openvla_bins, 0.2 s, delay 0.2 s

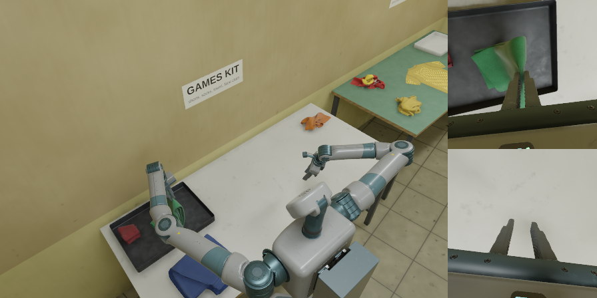R 470 149 1898, -16 50 85, 37 -77 52, 38. L -284 263 1801, 19 63 75, 77 -58 28, 9. Base. Camera 1625, -6 -72 -70

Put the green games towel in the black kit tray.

128 128 128 128 128 128 75 129 128 129 128 128 128 14 128 128 128
